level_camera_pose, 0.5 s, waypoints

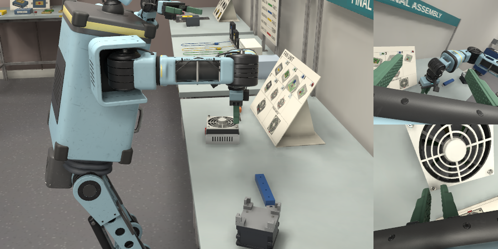R 169 659 1611, 1 100 0, 13 0 99, 18. L 3 295 1832, 75 7 -66, -65 -14 -75, 110. Base. Camera 756, -1 39 92, 100 2 0
R542665653501600500513500599018 L501574708575507434435486425110 B500500500

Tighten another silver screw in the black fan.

R542667651500600500426500567018
